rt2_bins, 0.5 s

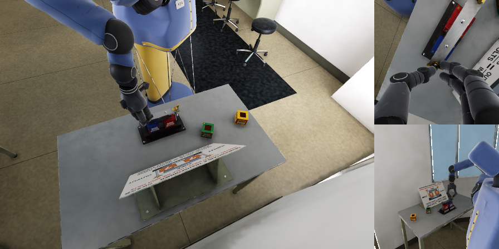R 348 -713 152, 0 0 -100, 99 -14 0, 7, tips 0 -13 174, 15 17 177, -15 18 178. Base. Camera 728 -990 783, -25 48 -84, 86 50 3

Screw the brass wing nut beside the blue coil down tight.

0 129 125 129 126 127 121 232 128 128 129 128 128 128 128 128 128 128 128 128
